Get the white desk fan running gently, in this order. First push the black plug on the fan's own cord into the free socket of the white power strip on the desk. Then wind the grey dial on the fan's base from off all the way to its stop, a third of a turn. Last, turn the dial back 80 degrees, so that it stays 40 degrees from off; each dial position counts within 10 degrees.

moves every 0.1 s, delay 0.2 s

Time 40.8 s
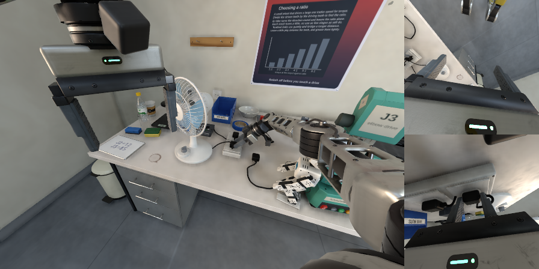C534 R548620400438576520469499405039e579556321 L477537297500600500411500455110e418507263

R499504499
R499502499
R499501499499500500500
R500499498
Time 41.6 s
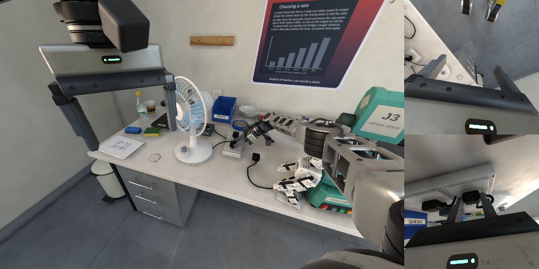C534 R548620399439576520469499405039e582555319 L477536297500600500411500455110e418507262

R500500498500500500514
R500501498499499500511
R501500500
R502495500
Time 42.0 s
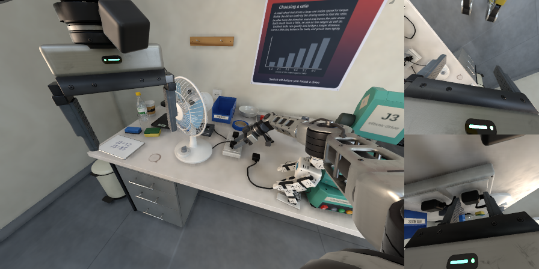C534 R548620399439576520469500405053e582555319 L477536297500600500411500455110e418507262

R506490500
R507487498
R506486497
R504484496500501500500
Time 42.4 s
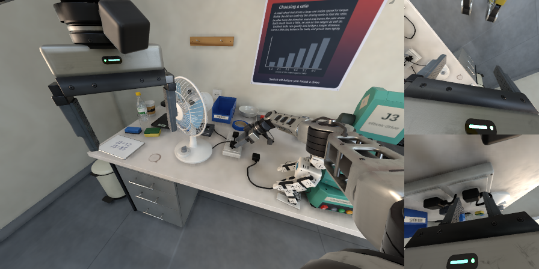C534 R549617399439577519469499405051e583554319 L477537297500600500411500455110e418507262

R501484496500502499500
R498482494500503498500
R495481493499504497500
R493482492499506497500
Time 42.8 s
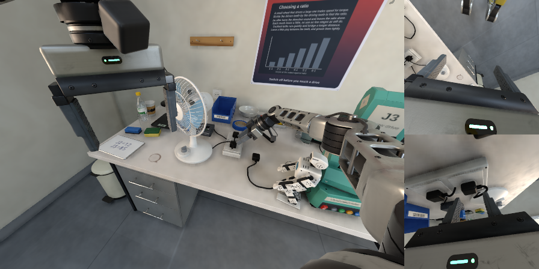C534 R550610397440577520467500406051e590550317 L477537297500600500411500455110e418507262

R490484491499508498500
R490488489500508499500
R490492488501508500500
R488495487501509502500
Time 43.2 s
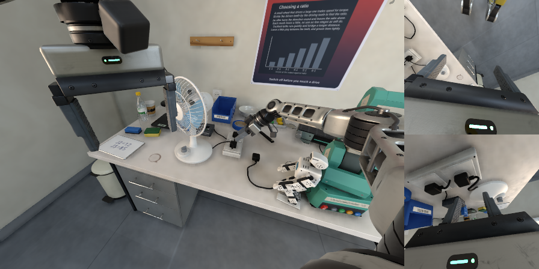C534 R547603393445580525458500409051e597544312 L477537297500600500411500455110e418507262

R486496484501510503500e515492487
R484496482503510504500e514491488
R481495480504511505500e514494486
R479496479504511506500
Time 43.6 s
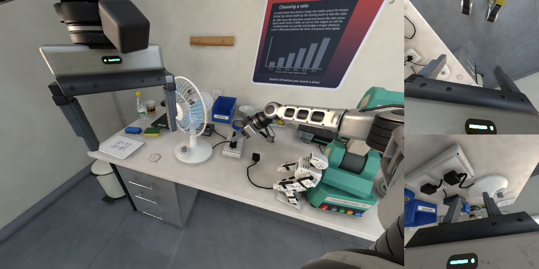C534 R542601388447578533447500415051e604541307 L477537297500600500411500455110e418507262

R477497479504511506500
R476498482504510506500
R476498486504508506500
R485499492502505504500
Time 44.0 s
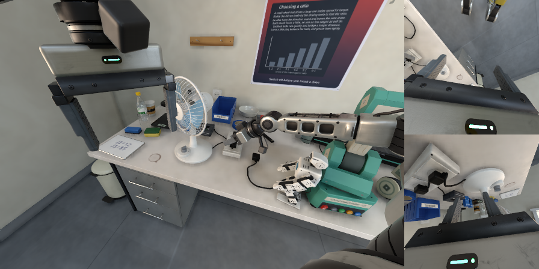C534 R532599378448570548433501426051e609539302 L477536297500600500411500455110e418507262

hold
hold
hold
R500500500
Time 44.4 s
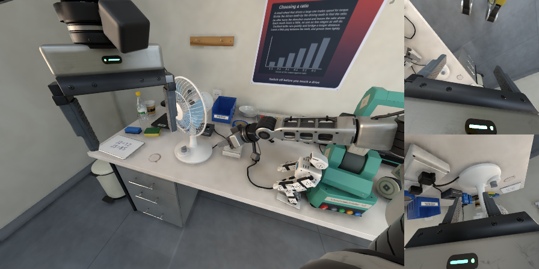C534 R527598375448567553428500430051e609540302 L477536297500600500411500455110e418507262

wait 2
Re499495502
hold
Re498492503 Le499499499
hold
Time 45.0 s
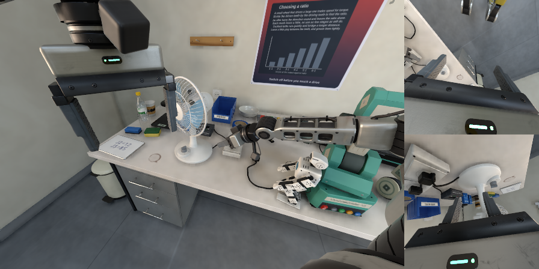C534 R527598375448567553428500430051e609539302 L477537297500600500411500455110e418507262

Re498493502 Le500500499
hold
hold
hold
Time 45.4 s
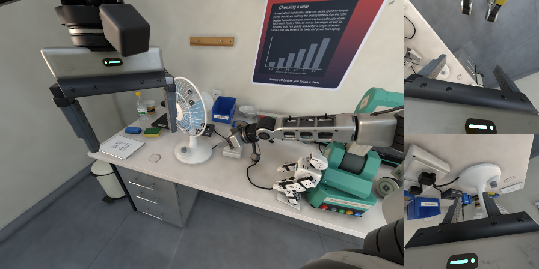C534 R527599375448567553428500430051e608537303 L477537297500600500411500455110e418507262

hold
R496501499502500501500
R491502497503501502500
R488503496503501503500
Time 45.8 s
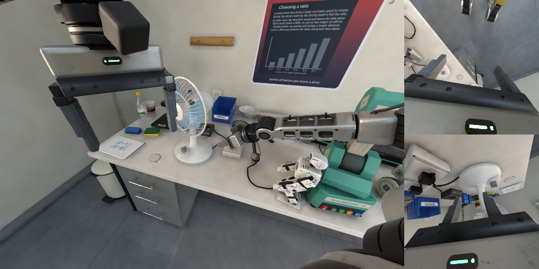C534 R527598375448567553428500430051e608536303 L477537297500600500411500455110e418507262

R486503497503501504497
R484503496504501504500
R483503496504501504500
R482504497504501504500
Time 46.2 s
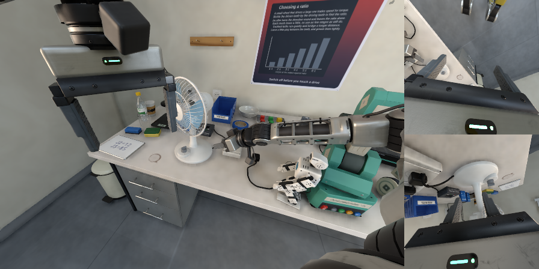C534 R521600373446561557427500431048e607538304 L477537297500600500411500455110e418507262

R480505497504500504500
R480506498504500503500
R480506499504501503497
R480507501504501504500
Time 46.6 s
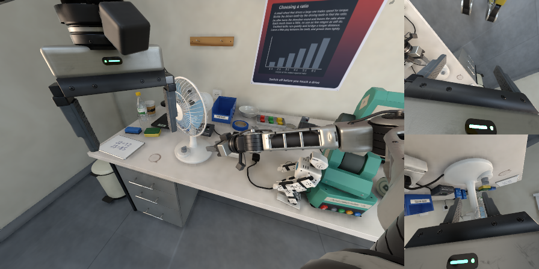C534 R513602372443554561427500432048e604542307 L477537297500600500411500455110e418507262

R479509502504501503500
R477511503503501503500e482516511
R475511504503501503500e481515511
R476511506503501503500e479517510
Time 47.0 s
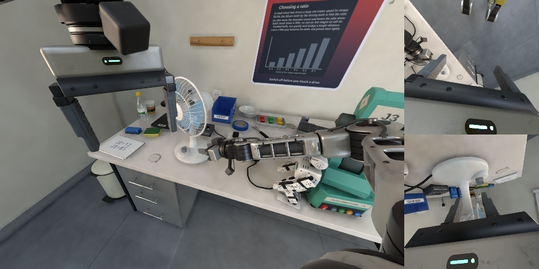C534 R504605372441548565426500433045e598549311 L477537297500600500411500455110e418507262

R478511508503501502500e479516509
R480511510502500501500
R483511510501500501500
R486510511
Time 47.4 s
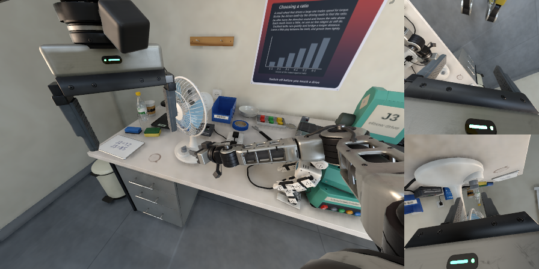C534 R494610375440543568425500434045e589556315 L477536297500600500411500455110e418506262

R487509511
R489508511
R491508510
R492506509
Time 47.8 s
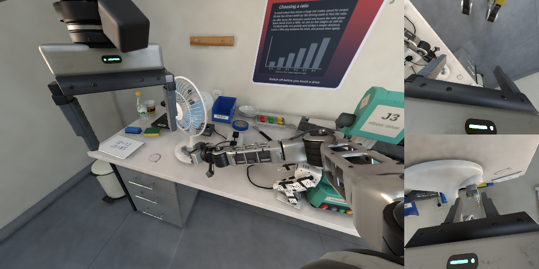C534 R487614380440542568425500434045e582560318 L477536297500600500411500455110e418506262

R493505508
R496502505
hold
hold
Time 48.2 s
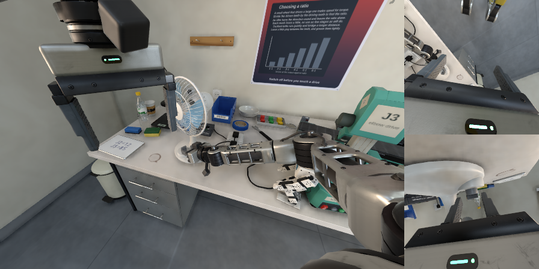C534 R484617384440542568425500434045e577563319 L477536297500600500411500455110e418506262

R500500500
hold
Re497492504
Re495485507
Re493483508
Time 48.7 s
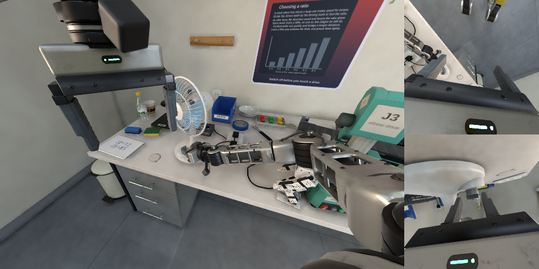C534 R484617384440542568425500434045e576563319 L477536297500600500411500455110e418506262

Re493484507
Re492484507
Re491484507
Re489482507
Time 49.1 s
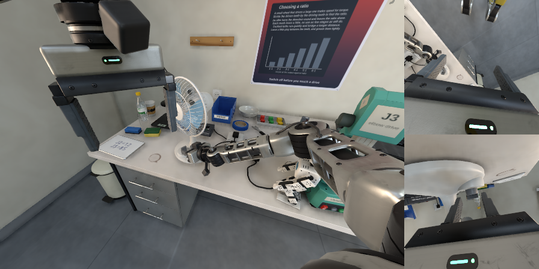C534 R484617384440542568425500434045e574556322 L477537297500600500411500455110e418507262

Re491485505
hold
hold
hold
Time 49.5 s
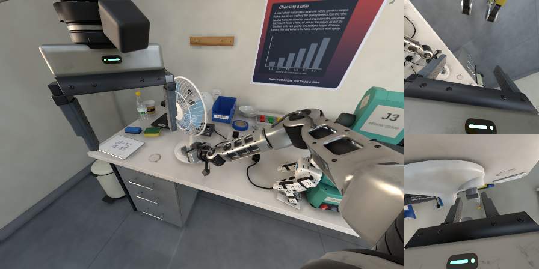C534 R484617384440542568425500434045e570549325 L477536297500600500411500455110e418506262

L500501500
R500499500e500499501 L500505500e500506501
Re501501501 L500510500e500511501
Re503503501 L500513500e501514500
Re503504501 L500514500e501515500
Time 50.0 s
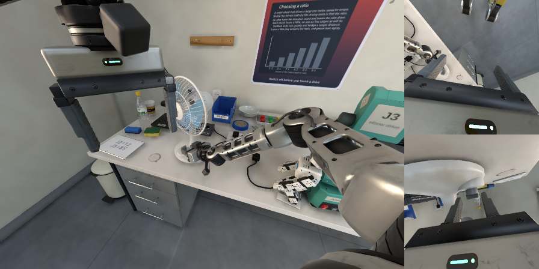C534 R484616384440542568425500434045e569548325 L477537297500600500411500455110e418506262

R500501500e503504500 L500513500e501514500
L500509500e500509500
L500504500e500504500
L500501500
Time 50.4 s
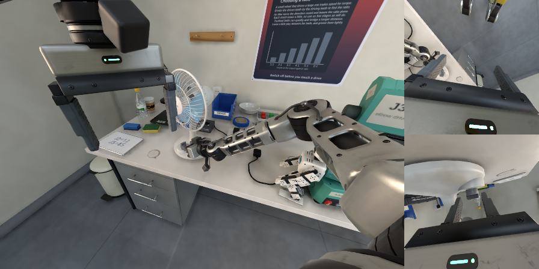C534 R484609384440542568425500434045e571543325 L477536297500600500411500455110e418506262

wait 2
R498501502
R496501504
R494502505
R494503506
